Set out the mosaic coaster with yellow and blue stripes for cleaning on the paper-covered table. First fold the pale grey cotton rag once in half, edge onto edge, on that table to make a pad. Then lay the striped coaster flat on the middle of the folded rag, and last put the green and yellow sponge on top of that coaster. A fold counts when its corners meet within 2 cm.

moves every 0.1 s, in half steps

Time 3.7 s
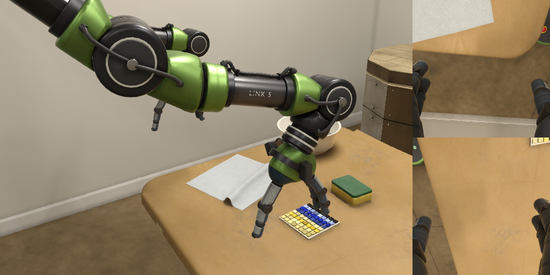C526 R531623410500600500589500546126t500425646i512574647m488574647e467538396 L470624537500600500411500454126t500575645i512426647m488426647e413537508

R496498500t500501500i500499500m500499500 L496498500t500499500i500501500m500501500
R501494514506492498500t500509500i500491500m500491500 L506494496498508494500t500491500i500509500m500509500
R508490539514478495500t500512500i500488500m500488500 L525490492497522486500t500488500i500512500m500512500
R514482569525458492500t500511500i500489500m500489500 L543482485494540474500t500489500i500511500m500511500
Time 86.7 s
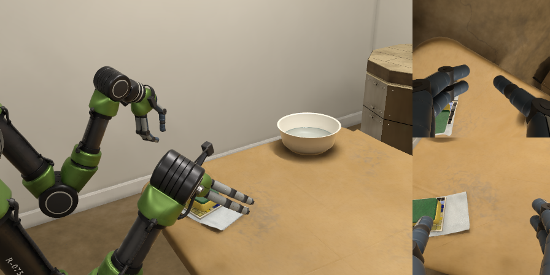C526 R499631445555566552568500427126t500427646i512572647m488571647e425658386 L453631534522596520552471580030t500524646i512477646m488477647e386654490

hold
hold
hold
hold
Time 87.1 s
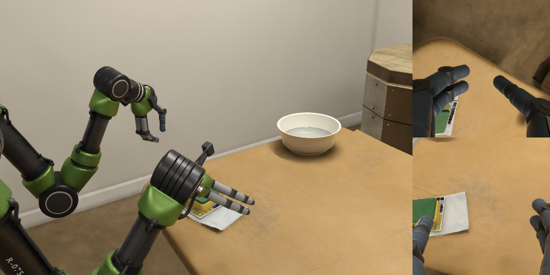C526 R500631445555566551568500427126t500427646i512572647m488571647e425658386 L453631534522596520552471580030t500524646i512477646m488477647e386654490

hold
hold
hold
hold
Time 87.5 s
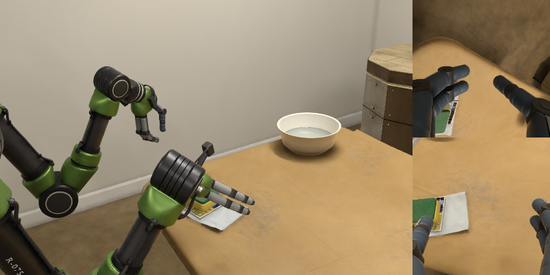C526 R500631445555566551568500427126t500427646i512572647m488571647e425658386 L453631534522596520552471580030t500524646i512477646m488477647e386654490

done
